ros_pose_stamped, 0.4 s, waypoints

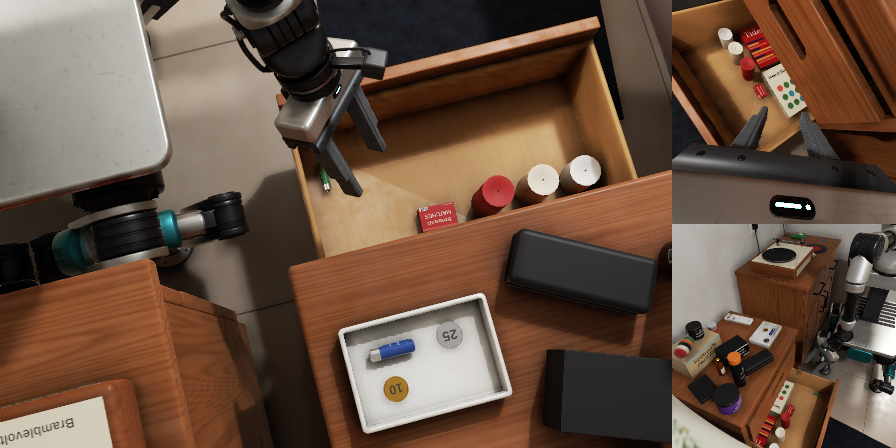R 505 -233 414, 25 -45 -86, -64 -74 20, 60. Camera 412 -449 1376, 4 15 -99, 97 -25 0
pose: {position: {x: 0.5053, y: -0.2333, z: 0.4143}, orientation: {x: 0.912, y: -0.311, z: 0.198, w: 0.178}}
gripper: {position: 0.0600}

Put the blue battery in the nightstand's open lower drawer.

pose: {position: {x: 0.4934, y: -0.2869, z: 0.5594}, orientation: {x: 0.789, y: -0.475, z: 0.278, w: 0.273}}
